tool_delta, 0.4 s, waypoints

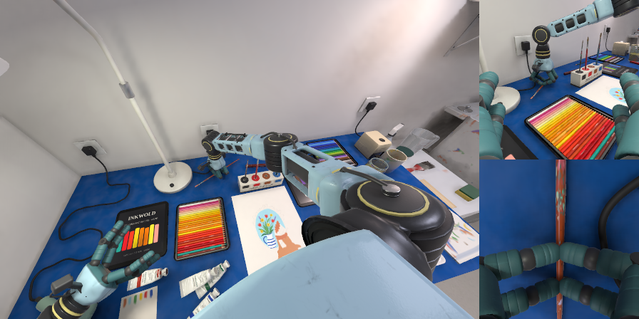R -108 661 482, 0 100 0, -67 0 74, 0, tips 19 -6 108, 19 7 108, -19 7 109, -19 -6 108. L -273 464 115, 55 0 83, 83 0 -55, 112, tips 19 66 131, 19 -66 131, -19 -66 131, -19 66 131. Base. Head -34 49. Camera 657, 0 75 66, 100 0 0

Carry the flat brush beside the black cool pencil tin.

R499500491500500500500t500501499i500498499m500497498r500502499 L500500500 B500500500
